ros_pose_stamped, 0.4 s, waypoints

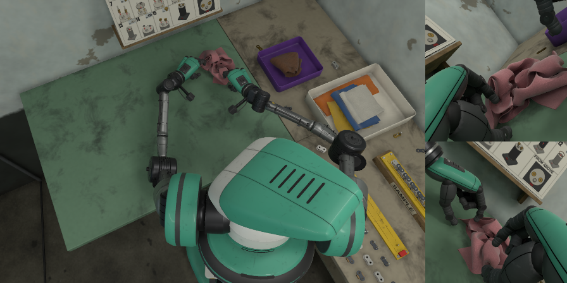R 627 103 897, 44 30 -85, 69 48 53, 16, tips 15 25 124, 15 69 125, 6 43 75, -10 40 66, -21 39 60. L 710 218 856, 50 -34 -80, -66 45 -60, 22, tips 15 -21 124, 15 -72 125, 7 -44 74, -10 -40 66, -21 -39 59. Base. Camera -125 113 2042, 39 3 -92, 6 -100 0
right_pose: {position: {x: 0.6268, y: 0.1034, z: 0.8970}, orientation: {x: 0.444, y: 0.852, z: 0.245, w: 0.129}}
right_gripper: {position: 0.0162}
right_thumb: {thumb_x: 0.0147, thumb_y: 0.0249, thumb_z: 0.1241}
right_index: {index_x: 0.0154, index_y: 0.0690, index_z: 0.1251}
right_middle: {middle_x: 0.0062, middle_y: 0.0433, middle_z: 0.0747}
right_ring: {ring_x: -0.0103, ring_y: 0.0399, ring_z: 0.0661}
right_little: {little_x: -0.0210, little_y: 0.0388, little_z: 0.0598}
left_pose: {position: {x: 0.7096, y: 0.2181, z: 0.8557}, orientation: {x: -0.444, y: 0.838, z: -0.280, w: 0.150}}
left_gripper: {position: 0.0216}
left_thumb: {thumb_x: 0.0149, thumb_y: -0.0214, thumb_z: 0.1244}
left_index: {index_x: 0.0147, index_y: -0.0723, index_z: 0.1251}
left_middle: {middle_x: 0.0065, middle_y: -0.0436, middle_z: 0.0741}
left_ring: {ring_x: -0.0098, ring_y: -0.0403, ring_z: 0.0659}
left_little: {little_x: -0.0212, little_y: -0.0387, little_z: 0.0592}
base: {forward: 0.0000, left: 0.0000, turn_left: 0.000}

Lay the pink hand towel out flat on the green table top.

right_pose: {position: {x: 0.6363, y: 0.1120, z: 0.8950}, orientation: {x: 0.445, y: 0.852, z: 0.245, w: 0.128}}
right_gripper: {position: 0.0123}
right_thumb: {thumb_x: 0.0157, thumb_y: 0.0289, thumb_z: 0.1236}
right_index: {index_x: 0.0159, index_y: 0.0660, index_z: 0.1246}
right_middle: {middle_x: 0.0062, middle_y: 0.0432, middle_z: 0.0747}
right_ring: {ring_x: -0.0103, ring_y: 0.0399, ring_z: 0.0659}
right_little: {little_x: -0.0209, little_y: 0.0388, little_z: 0.0588}
left_pose: {position: {x: 0.7092, y: 0.2241, z: 0.8657}, orientation: {x: -0.444, y: 0.838, z: -0.280, w: 0.150}}
left_gripper: {position: 0.0162}
left_thumb: {thumb_x: 0.0154, thumb_y: -0.0264, thumb_z: 0.1239}
left_index: {index_x: 0.0152, index_y: -0.0683, index_z: 0.1246}
left_middle: {middle_x: 0.0065, middle_y: -0.0434, middle_z: 0.0736}
left_ring: {ring_x: -0.0098, ring_y: -0.0403, ring_z: 0.0649}
left_little: {little_x: -0.0211, little_y: -0.0387, little_z: 0.0593}
base: {forward: 0.0000, left: -0.0001, turn_left: 0.001}
